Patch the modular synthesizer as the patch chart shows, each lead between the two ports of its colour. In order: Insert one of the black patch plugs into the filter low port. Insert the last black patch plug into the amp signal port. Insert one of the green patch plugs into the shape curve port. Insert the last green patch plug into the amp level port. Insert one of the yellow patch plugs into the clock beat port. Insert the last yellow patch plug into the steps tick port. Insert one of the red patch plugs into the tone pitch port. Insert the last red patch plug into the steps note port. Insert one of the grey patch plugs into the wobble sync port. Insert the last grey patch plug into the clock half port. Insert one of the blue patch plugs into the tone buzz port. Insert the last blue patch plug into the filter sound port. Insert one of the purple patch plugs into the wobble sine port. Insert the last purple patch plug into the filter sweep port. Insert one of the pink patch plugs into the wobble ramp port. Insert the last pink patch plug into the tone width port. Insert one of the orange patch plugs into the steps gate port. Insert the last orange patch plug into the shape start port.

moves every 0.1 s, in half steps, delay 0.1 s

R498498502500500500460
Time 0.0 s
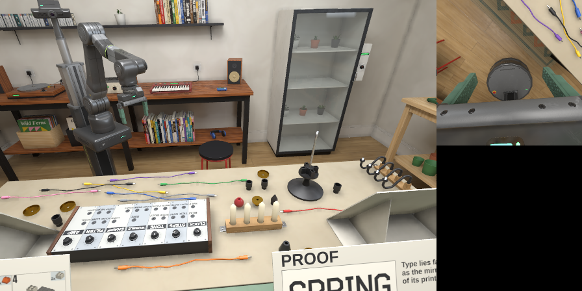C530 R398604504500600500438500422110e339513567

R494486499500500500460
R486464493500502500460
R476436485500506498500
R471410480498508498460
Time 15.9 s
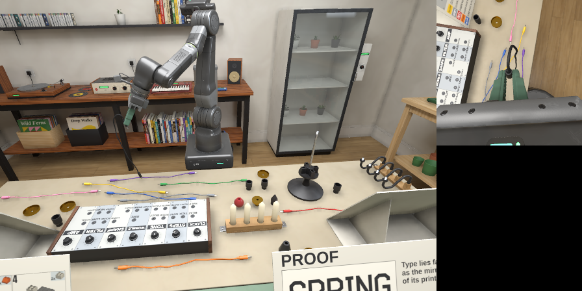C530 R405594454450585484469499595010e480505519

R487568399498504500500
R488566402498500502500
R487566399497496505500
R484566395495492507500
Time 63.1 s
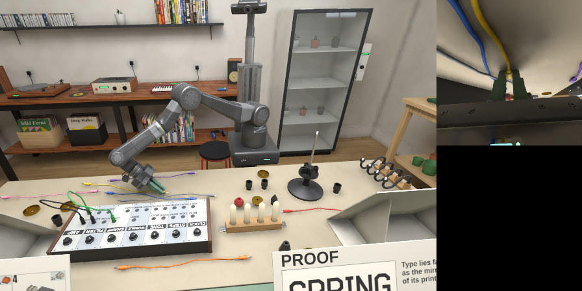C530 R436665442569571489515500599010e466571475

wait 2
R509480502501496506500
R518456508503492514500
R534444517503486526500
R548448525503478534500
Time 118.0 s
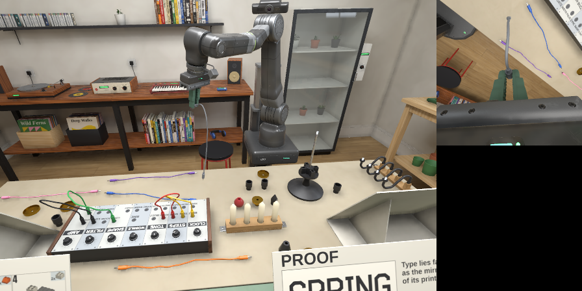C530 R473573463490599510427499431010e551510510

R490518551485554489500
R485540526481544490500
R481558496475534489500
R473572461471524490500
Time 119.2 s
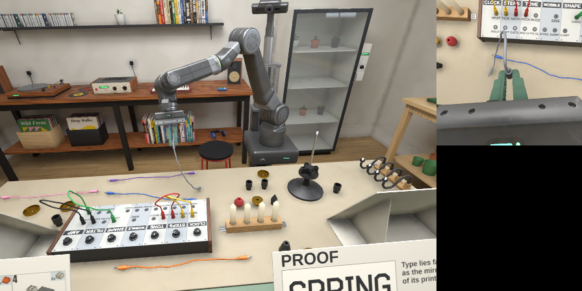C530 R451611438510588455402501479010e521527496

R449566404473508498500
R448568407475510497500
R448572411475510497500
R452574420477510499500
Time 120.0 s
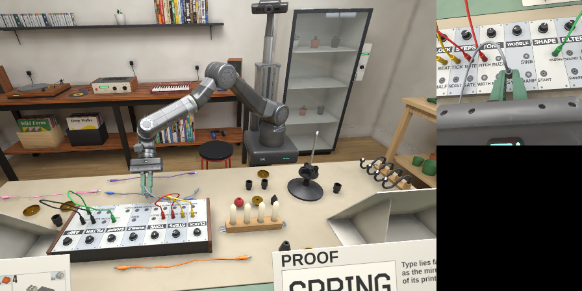C530 R432640405506570429400501492010e500555480

R496512493
R500502498500500502500
hold
hold
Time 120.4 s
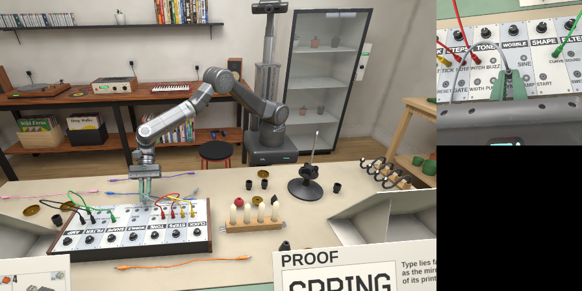C530 R431642403505569428400500493010e500556480

hold
R503510493
R504518491
R505520493
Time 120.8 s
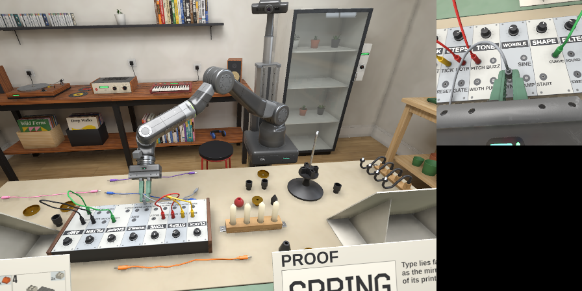C530 R431644403505569428400500492010e499557479

R503516497
R502514498
R500514498
R498514498
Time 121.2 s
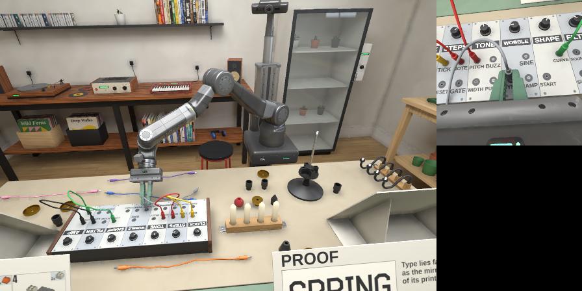C530 R432646403505569428400500492010e499558479

hold
hold
hold
R501510496
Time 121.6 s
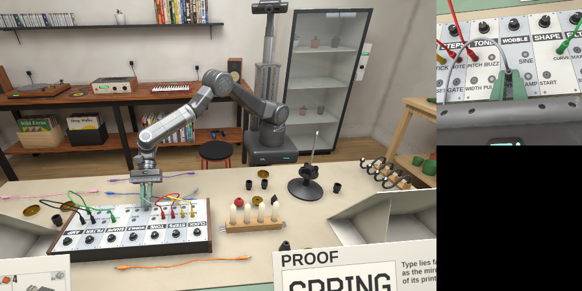C530 R431647403505569428400500492010e499559479

R501518496
R501520496
R501524496
R501524496
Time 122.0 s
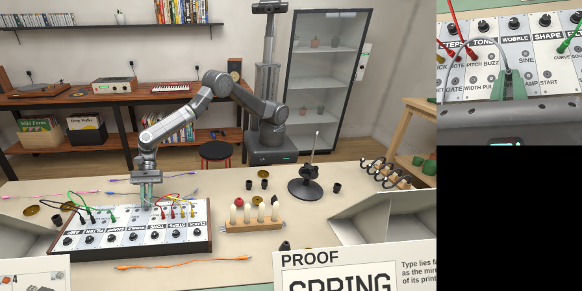C530 R431649403505569428400499492010e498560478

R501518496
R503520495
R503518495
R503514495
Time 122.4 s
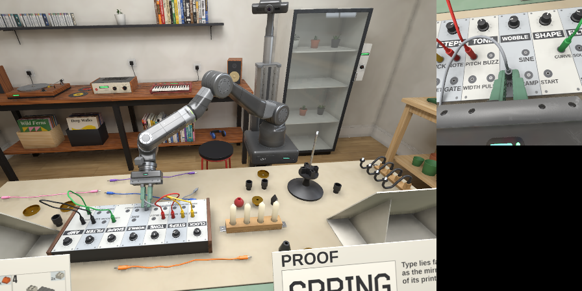C530 R431649403505568427400499493010e498560478

R503508495
hold
hold
R503508495500500500516
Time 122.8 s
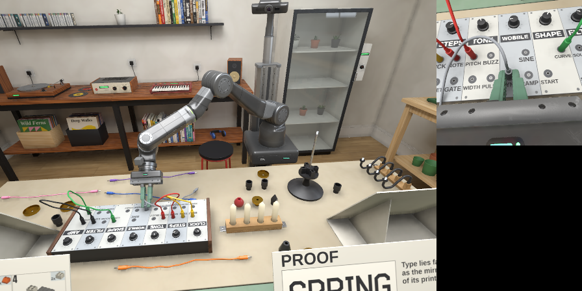C530 R431649403505569428400500493010e498560478

hold
hold
hold
hold
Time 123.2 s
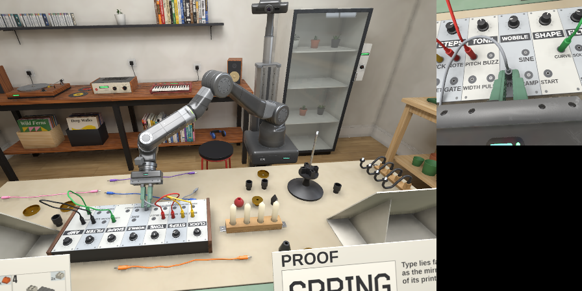C530 R432650403505569427400500493024e498560478

hold
R500498502
R497482517
R496464531502500500500
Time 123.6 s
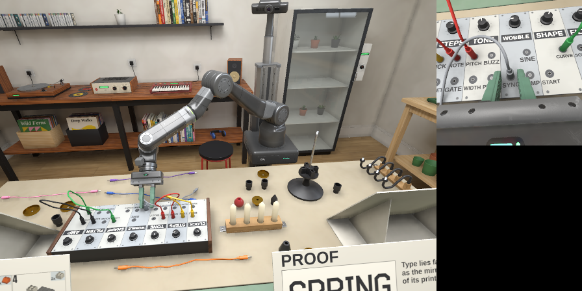C530 R431648404505569428400500493026e498558479

R502452540510500500500
R512452538521500502500
R531468530540502504500
R548490525556504504500
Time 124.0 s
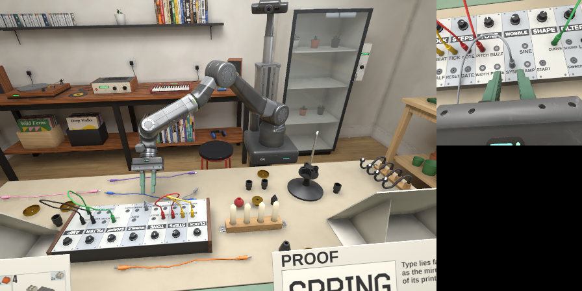C530 R434638413504580440400500493026e505548482

R569502518566504502500
R581506518568504504500
R592500517568504504500
R594490517568506502500
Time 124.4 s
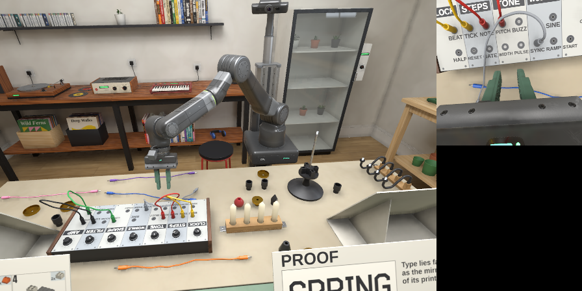C530 R454637418500600490400500497026e518544473

R585492517566506502500
R572500513562506501500
R552514512547504500500
R531526510531502500500
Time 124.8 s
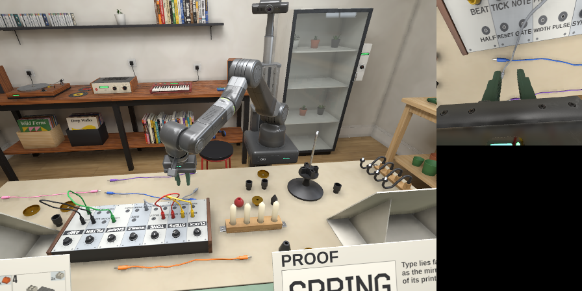C530 R467637422500596527400500500026e526549462

R513520505
R504508499504500501500
hold
hold
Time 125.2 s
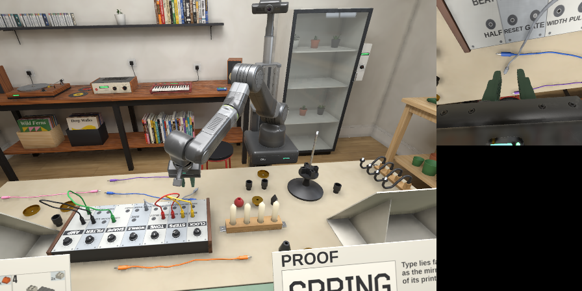C530 R468640423500595533400499501026e527551460

hold
hold
R503518514506510499500
R505536534512520499500
R507550552516528499500
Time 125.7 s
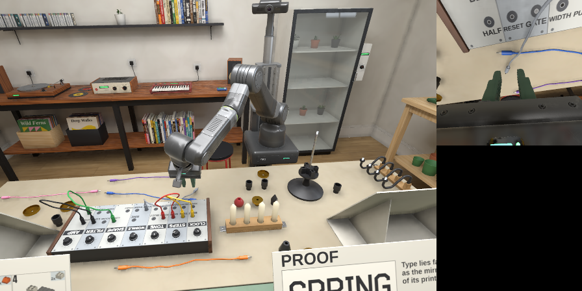C530 R469643427503593537400500508026e525552460

R509556561520532496500
R509556561519532494500
R508556556517530494500
R507550542512520498500
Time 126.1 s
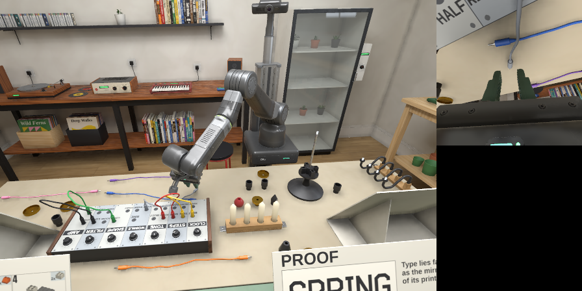C530 R471655441516587547405501532026e519557460

R505546523506510499500
R506538509
R505532505
R502520502
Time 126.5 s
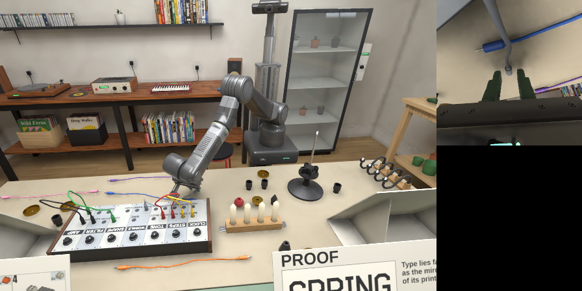C530 R472664445519586548407500536026e517561459

hold
hold
hold
R501502496500500500474
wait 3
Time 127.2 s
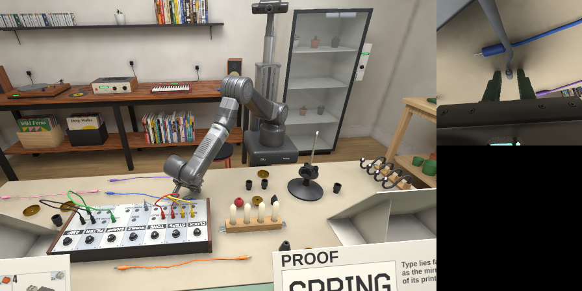C530 R472665445519586548407500536026e517561459

hold
hold
hold
hold
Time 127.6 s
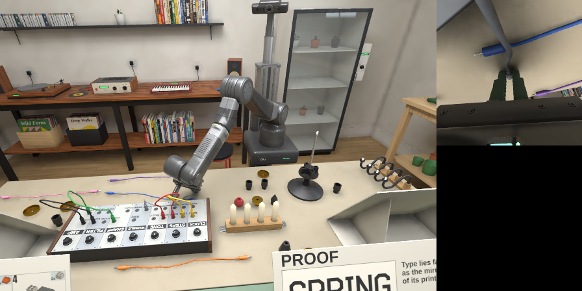C530 R472665445519586548407500536010e517561459

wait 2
R498480492495498503500
R497462484485494505500
R496464470468488511500
R496474454452482514500
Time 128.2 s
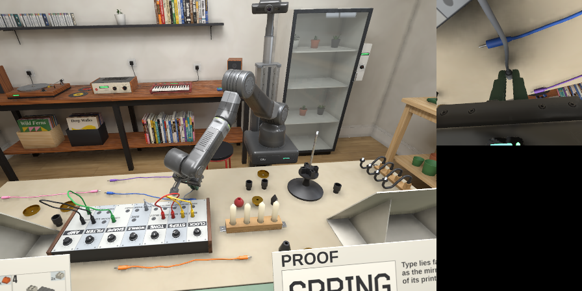C530 R471659442513592537405501531010e520552463

R497468437442480516500
R499458427440480515500
R500454424439480513500
R503454426439480509500
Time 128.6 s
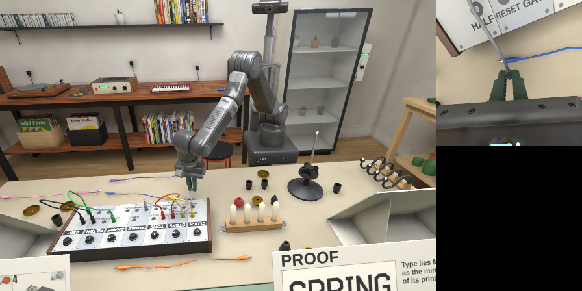C530 R471650427499600495401500516010e527537472

R507454427438478505500
R509458429437478503500
R510472432439480501500
R510486441443482500500
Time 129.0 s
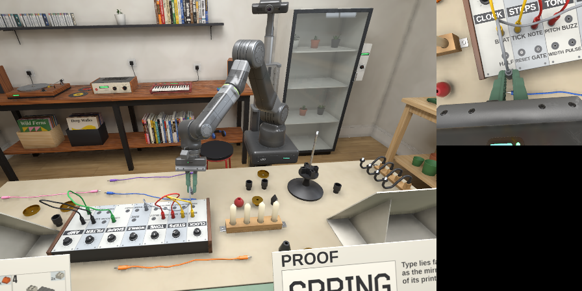C530 R473641412501587450400501500010e528531480

R507510456457486499500
R504526471475492499500
R503522483487496499500
hold
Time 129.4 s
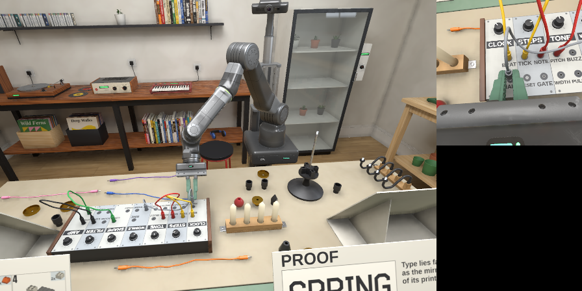C530 R474644405505573432400500493010e523535480

R502504498
hold
hold
R500502498
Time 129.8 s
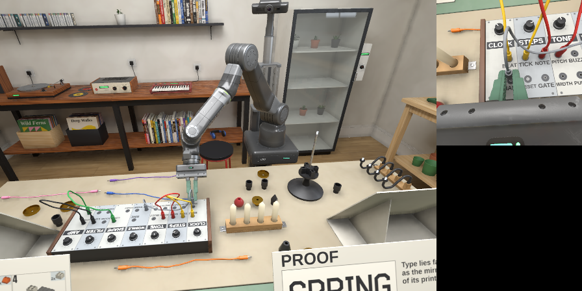C530 R474644405505573432400500492010e523535480

R500504500
R500506502
R500508500
R500510500
R500512498
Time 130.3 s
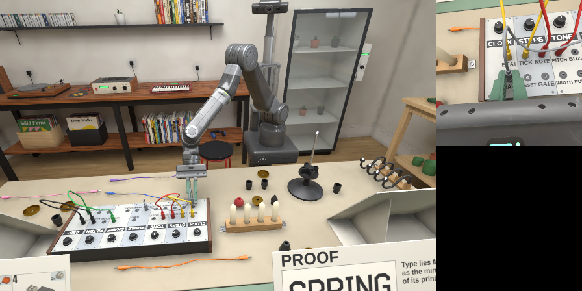C530 R474645406505573432400500493010e522535480

R500512498
R500510498
hold
hold
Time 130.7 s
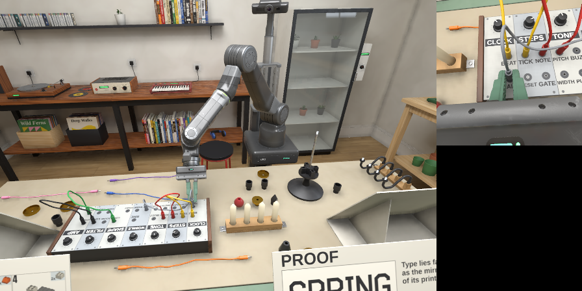C530 R474647406505573432400500492010e521536479

hold
R500510500
R500516502
R500520500
R502520500
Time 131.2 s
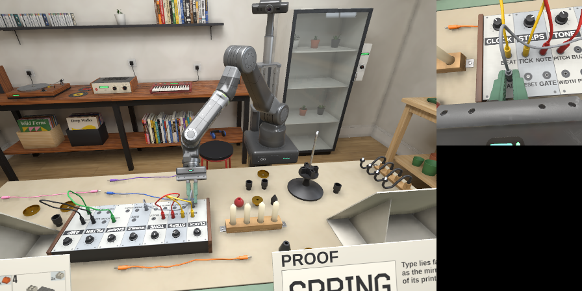C530 R474648406505572431400500492010e520537479

R502520500
R502516500
hold
hold
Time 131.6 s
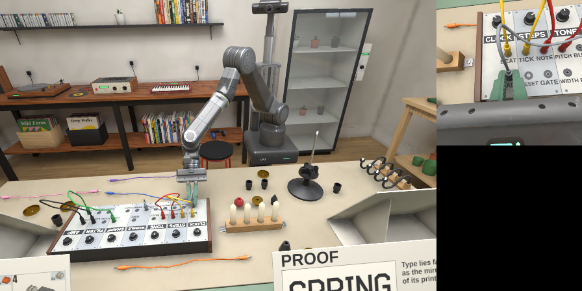C530 R474649406505572431400500492010e520538479

R502508500
R502504500
R502502500
hold
hold
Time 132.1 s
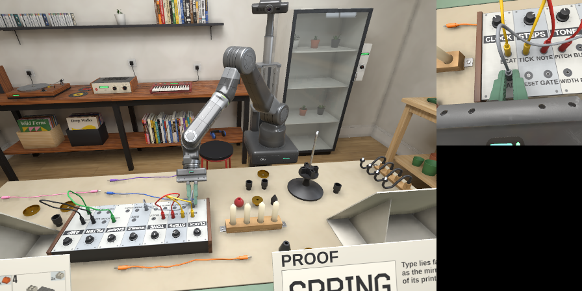C530 R474649406505573432400500493010e520537479

R502502502502500500516
hold
hold
hold
hold
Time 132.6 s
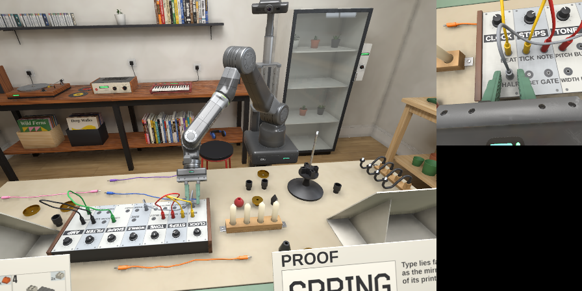C530 R474649406505573432400500493026e520537479

hold
R499490504
R499470516
R500454531504500501500
